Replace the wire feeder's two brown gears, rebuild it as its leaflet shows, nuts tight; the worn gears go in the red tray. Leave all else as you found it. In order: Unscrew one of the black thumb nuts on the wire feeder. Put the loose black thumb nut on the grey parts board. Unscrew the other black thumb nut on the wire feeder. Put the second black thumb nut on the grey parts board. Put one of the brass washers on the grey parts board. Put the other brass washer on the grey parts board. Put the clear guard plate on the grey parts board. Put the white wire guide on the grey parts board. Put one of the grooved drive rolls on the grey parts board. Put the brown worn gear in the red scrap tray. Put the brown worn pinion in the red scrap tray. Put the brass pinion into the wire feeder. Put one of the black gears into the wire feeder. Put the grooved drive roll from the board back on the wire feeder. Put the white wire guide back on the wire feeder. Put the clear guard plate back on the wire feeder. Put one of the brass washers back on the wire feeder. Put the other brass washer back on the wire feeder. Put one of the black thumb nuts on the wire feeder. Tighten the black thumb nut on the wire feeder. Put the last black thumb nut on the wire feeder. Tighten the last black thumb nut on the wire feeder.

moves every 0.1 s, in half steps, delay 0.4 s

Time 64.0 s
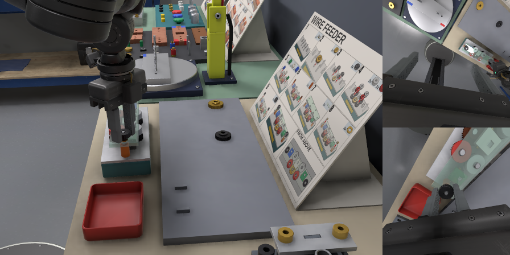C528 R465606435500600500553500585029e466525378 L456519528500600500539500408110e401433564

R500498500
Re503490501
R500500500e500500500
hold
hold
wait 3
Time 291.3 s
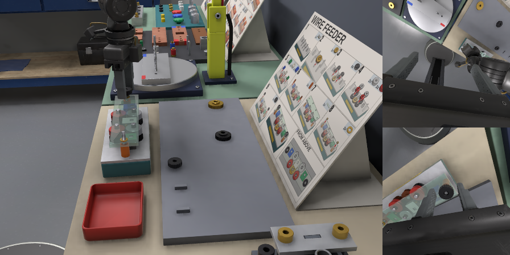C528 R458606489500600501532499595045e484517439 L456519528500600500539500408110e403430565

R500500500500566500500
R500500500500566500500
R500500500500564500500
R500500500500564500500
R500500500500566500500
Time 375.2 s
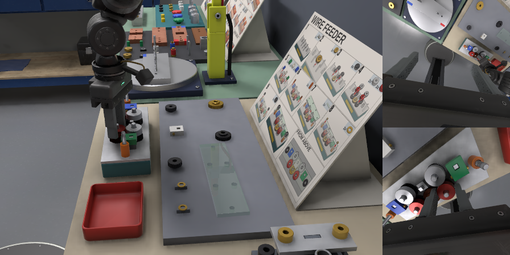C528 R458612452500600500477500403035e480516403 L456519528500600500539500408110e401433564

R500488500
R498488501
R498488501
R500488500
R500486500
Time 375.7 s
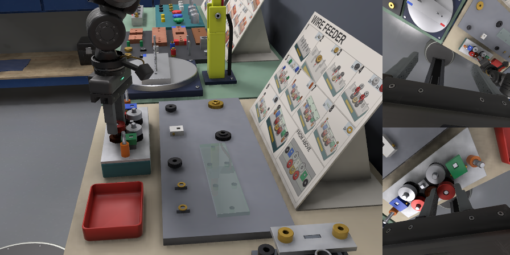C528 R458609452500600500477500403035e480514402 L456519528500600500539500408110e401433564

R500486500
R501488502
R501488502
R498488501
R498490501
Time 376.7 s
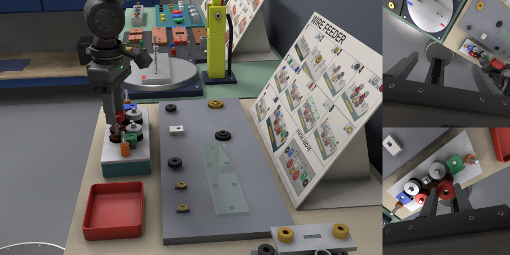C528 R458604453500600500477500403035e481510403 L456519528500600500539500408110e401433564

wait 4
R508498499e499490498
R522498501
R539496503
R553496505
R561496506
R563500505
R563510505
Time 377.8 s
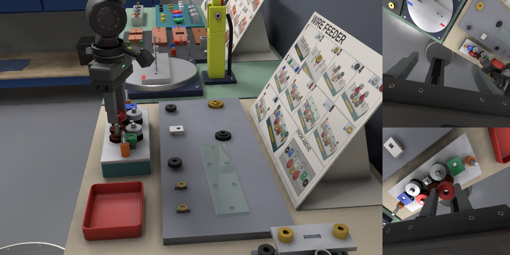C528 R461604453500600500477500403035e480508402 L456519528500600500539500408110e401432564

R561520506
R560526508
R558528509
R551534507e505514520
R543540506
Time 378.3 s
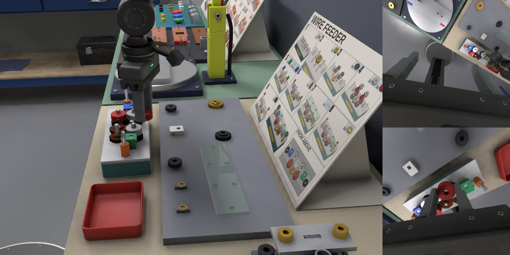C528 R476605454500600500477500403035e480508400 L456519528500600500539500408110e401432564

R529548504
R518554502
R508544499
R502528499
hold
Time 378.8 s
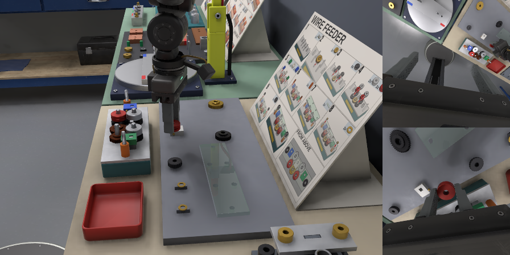C528 R490614456500600500477500403035e481513405 L456519528500600500539500408110e402432564

R498502501
hold
hold
hold
R500500500
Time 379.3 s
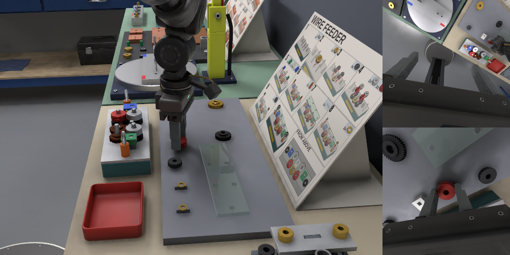C528 R491622456500600500477500403035e481518406 L456519528500600500539500408110e402432564

hold
R498502501
R498502501
R500502500
R500502500
R500502500
R500502500
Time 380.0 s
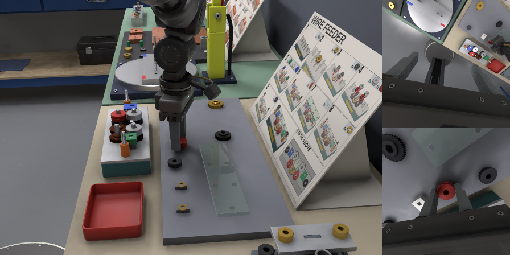C528 R491623456500600500477500403035e481518407 L456519528500600500539500408110e402432564

R501502502
R499502503
R498502501
hold
R500502500
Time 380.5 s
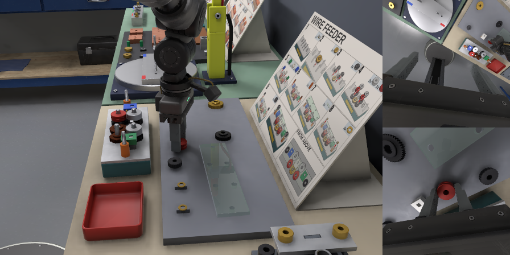C528 R491623456500600500477500403035e481519407 L456519528500600500539500408110e402432564

R500504500
R500500500
hold
hold
hold
hold
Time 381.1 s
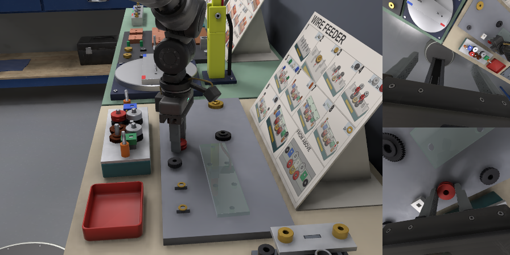C528 R491624456500600500477500403035e481519407 L456519528500600500539500408110e402432564

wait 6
R500500500500500500515
R500500500500500500509
hold
R500500500500500500496
hold
hold
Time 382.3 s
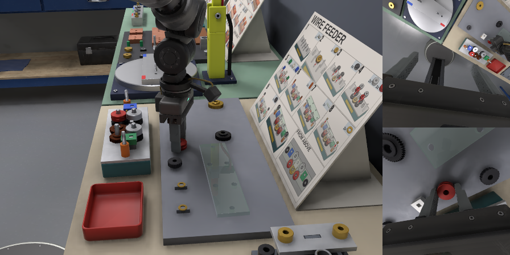C528 R491624456500600500477500403046e481519407 L456519528500600500539500408110e402432564

hold
hold
R498490501 Le492510496
R497478499500500500497
R493460498500500500507
R489446500500500500506
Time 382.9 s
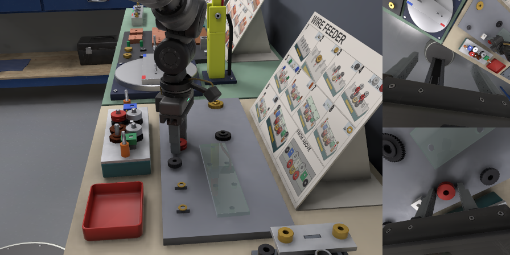C528 R491624456500600500477500403046e481519407 L456519528500600500539500408110e402432564

R480440498
R473440497500500500506
R461450497501500502506
R449466495499500503506
R440478494498500501506
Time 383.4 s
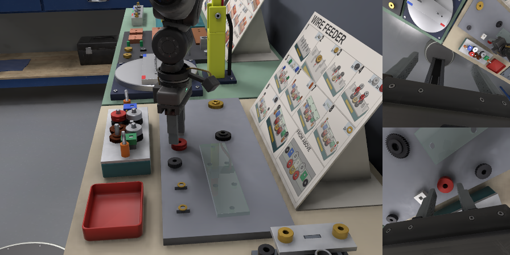C528 R490615456501600500477501403042e481514403 L456519528500600500539500408110e401433564

R433484492500500500506e498488494
R432488493500500500506
R434490494501500502506
R432498493
R435510491
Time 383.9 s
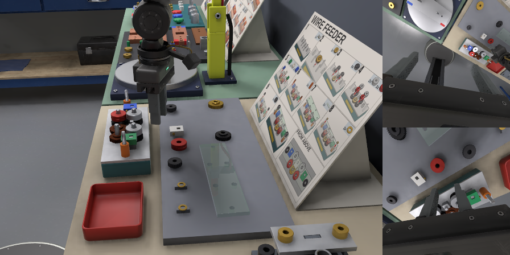C528 R478605454501600500477500403031e480509400 L456519528500600500539500408110e401433564

R451526494
R469538496
R485536499
R494528500500500500503
R498514501
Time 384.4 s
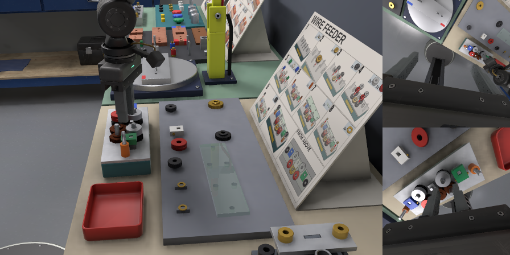C528 R461605452500600501477501403027e480512400 L456519528500600500539500408110e401433563

hold
R500500500500500500496
hold
hold
hold
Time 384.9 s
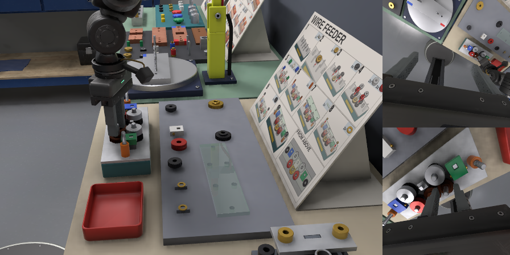C528 R458612452500600500477500403030e480517401 L456519528500600500539500408110e401433564

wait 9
R499502503
R499504503
R501506502
R500504500
R500504500
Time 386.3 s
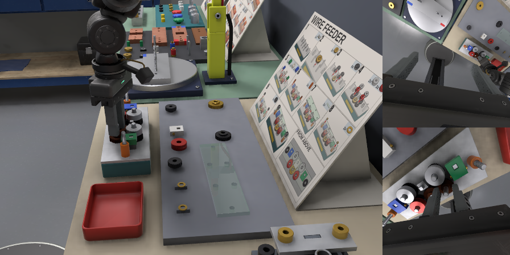C528 R458612452500600500477500403026e480517401 L456519528500600500539500408110e401433564

R498504501
R498504501
R500504500
R500504500
R500504500
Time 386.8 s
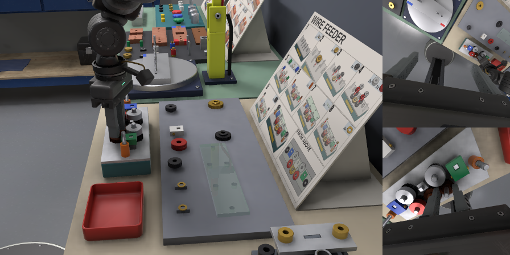C528 R458613453500600500477500403026e480518402 L456519528500600500539500408110e401433564

R500504500
R500504500
hold
R498504501
hold
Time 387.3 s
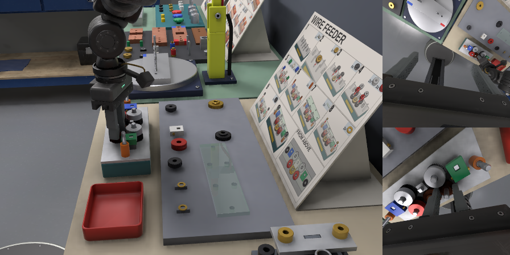C528 R458614453500600500477500403026e480519402 L456519528500600500539500408110e401433564

R500500500
hold
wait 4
R498500501500500500503
hold
hold
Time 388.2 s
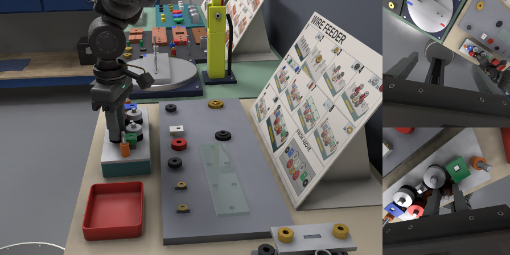C528 R458615453500600500477500403026e480519402 L456519528500600500539500408110e401433564

R500500500500500500496
hold
hold
hold
R501500502500500500496
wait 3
R501500502500500500506
hold
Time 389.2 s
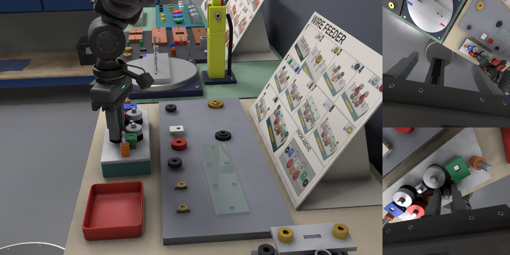C528 R458615452500600500477500403021e480519402 L456519528500600500539500408110e401433564

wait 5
R500498500
hold
R500496500
R500494500
R500494500
R501494502
R501494502
R499494503
hold
R500496500
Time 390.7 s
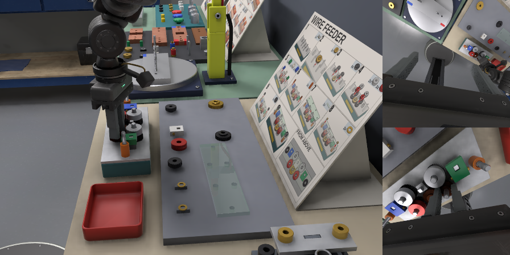C528 R458614452500600500477500403021e480518402 L456519528500600500539500408110e401433564

R500494500
R500494500
R498496501
R500496500
hold
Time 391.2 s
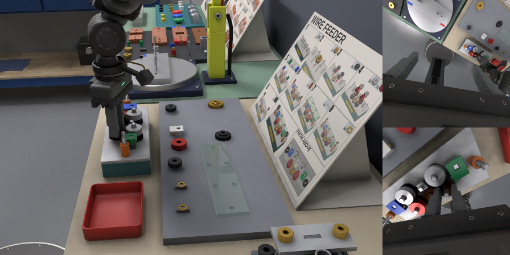C528 R458613452500600500477500403021e480518402 L456519528500600500539500408110e401433563

hold
hold
hold
hold
hold
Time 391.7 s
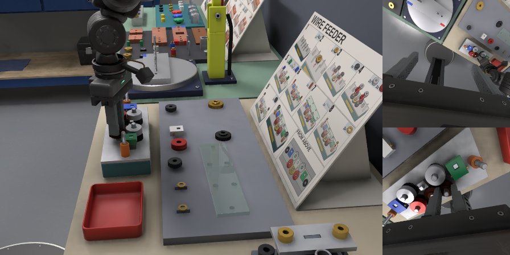C528 R458612452500600500477500403021e480517402 L456519528500600500539500408110e401433564

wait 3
R499498503
R499494503
R501490502
R501488502
R501488502
R500488500
R500488500
R500488500
R500488500
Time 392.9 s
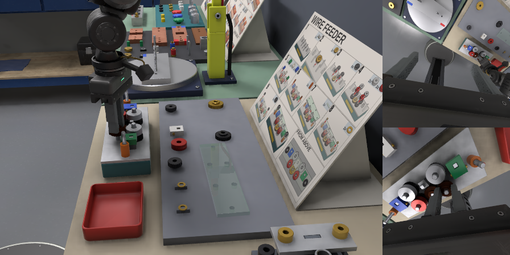C528 R458610452500600500477500403021e480516402 L456519528500600500539500408110e401433563

R500488500
R500486500
R500488500
R498488501
R498488501
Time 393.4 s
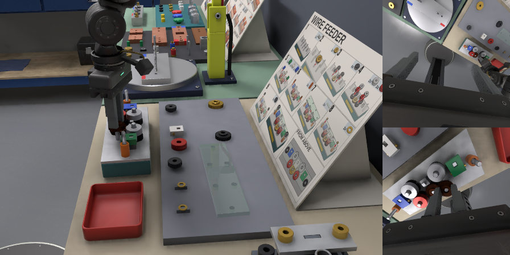C528 R458607452500600500477500403021e480514401 L456519528500600500539500408110e401433564

R500488500
R500490500
Re503482508
R498496501
hold
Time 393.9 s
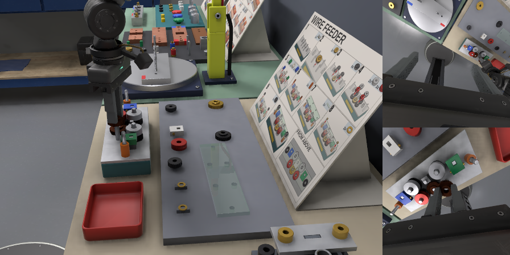C528 R458604452500600500477500403021e480512401 L456519528500600500539500408110e401433564

hold
hold
R501492491
R502484482
R502474463
R504474446
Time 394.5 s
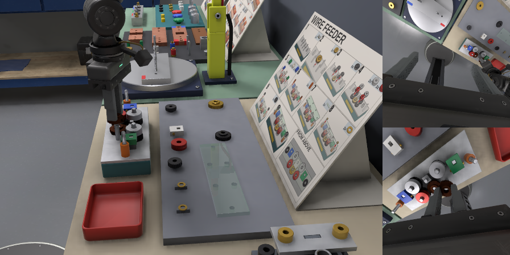C528 R458603453500600500477500403021e481509402 L456519528500600500539500408110e401433563

R507482430
R508494421
R511498418
R512502419
R512510421
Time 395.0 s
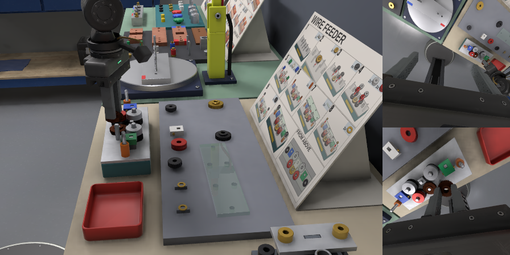C528 R459598444500600500477500403021e475506388 L456519528500600500539500408110e401433564

R510522422
R511528424
R511530424
R512530426
R510530426
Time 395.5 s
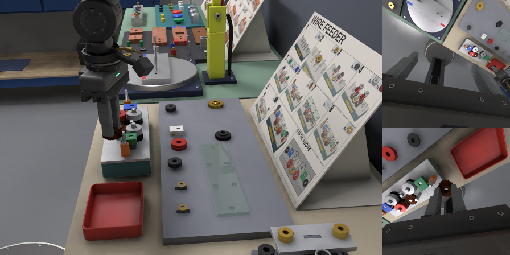C528 R461599423499600501477500403021e458507366 L456519528500600500539500408110e401433564

R509534429
R508542438
R507554455
R504560471
R502550487
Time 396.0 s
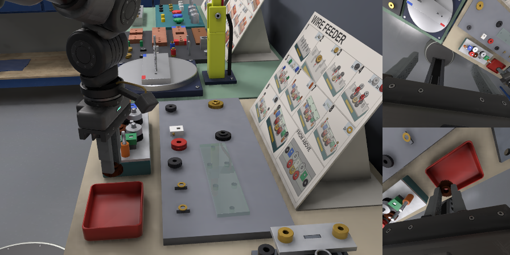C528 R464607404499600500477500403021e443510353 L456519528500600500539500408110e401433564

R501532497
R498516501
hold
hold
hold
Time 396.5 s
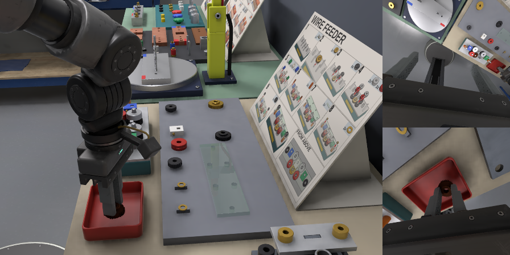C528 R465621395499600500477500403021e442512353 L456519528500600500539500408110e401433564

hold
hold
hold
R501500502
R501502502
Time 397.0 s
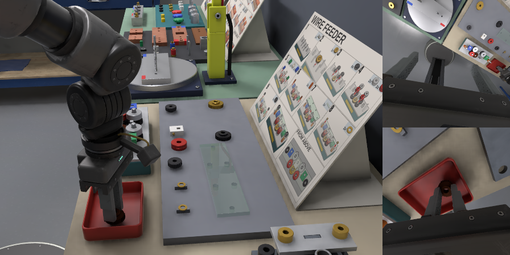C528 R465622395500600500477500403021e443513353 L456519528500600500539500408110e401433563

hold
R500504500
R500504500
R500504500
R500502500
R498504501
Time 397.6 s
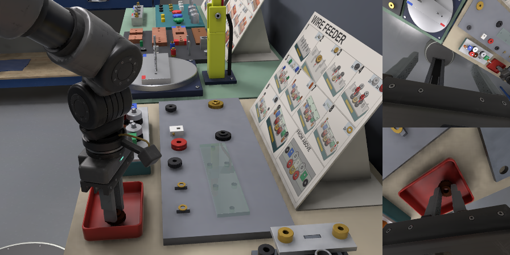C528 R465622395500600500477500403021e443513354 L456519528500600500539500408110e401433563

R498504501
R500504500
R500504500
hold
R500504500
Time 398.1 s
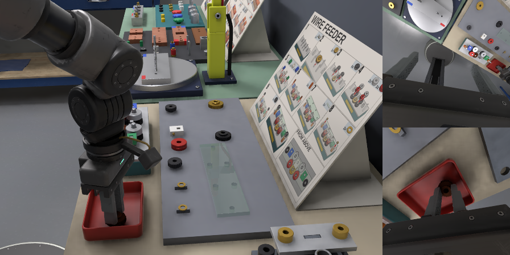C528 R465624395500600500477500403021e443513354 L456519528500600500539500408110e401433563

R500504500
R500504500
R500498500
hold
hold
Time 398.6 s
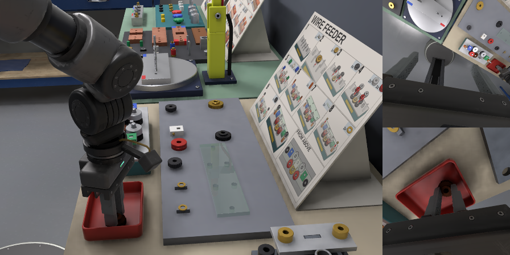C528 R465625395500600500477500403021e444514354 L456519528500600500539500408110e401433564

hold
hold
hold
hold
hold
hold
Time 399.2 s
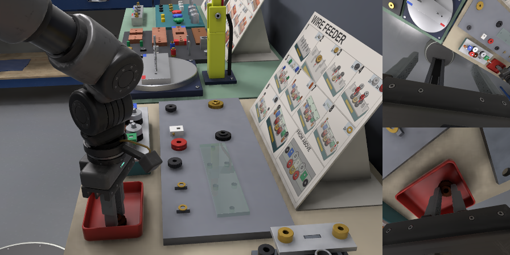C528 R465625395500600500477500403021e444514354 L456519528500600500539500408110e401433564

hold
R499500503
R499500503500500500514
R498500501500500500511
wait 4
R500490500
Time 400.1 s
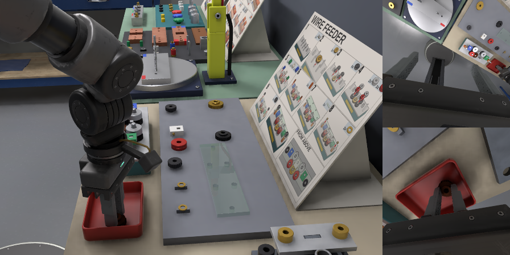C528 R465625395500600500477500403032e444514354 L456519528500600500539500408110e401433563

R500476500
R498458507500504500500
R495444517500508500500
R494440532499516498500
R493442545500522500500
R492446554498526501500
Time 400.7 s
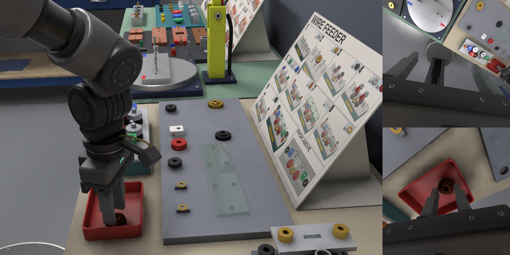C528 R465620396500600500476500403032e442512353 L456519528500600500539500408110e401433563

R492450556498528501503
R492462560500530500500
R491476565501532502496
R490484567501534502500
R490484567500534500496e562492554
